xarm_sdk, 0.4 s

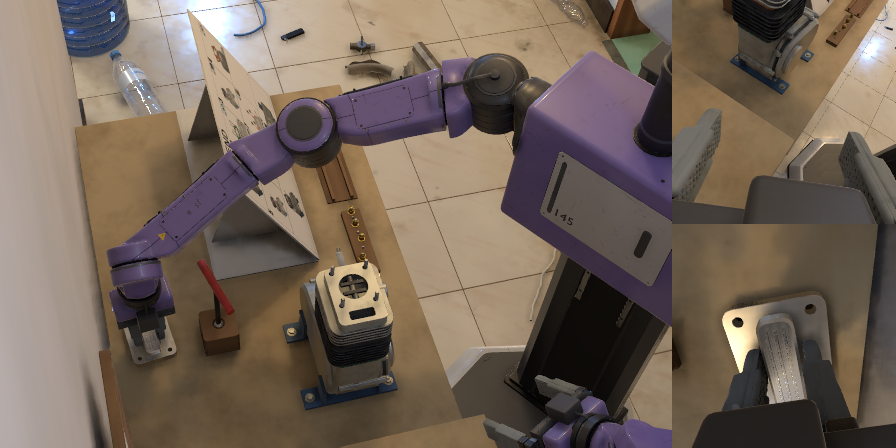R 573 -527 26, 0 0 -100, 89 -46 0, 30. L 395 63 283, -10 -80 -59, -99 13 0, 94. Base. Camera 1100 268 1592, -47 -37 -80, -66 75 5
right.set_servo_cartesian([573.3, -527.1, 25.6, -179.9, 0.2, 62.4])
right.set_gripper_position(272)
left.set_servo_cartesian([394.7, 63.4, 282.5, -179.8, -53.8, -97.6])
left.set_gripper_position(850)
base.move(0.0, 0.0, 0.0)

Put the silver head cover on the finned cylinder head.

right.set_servo_cartesian([572.6, -527.1, 25.3, -180.0, 0.2, 62.4])
right.set_gripper_position(179)
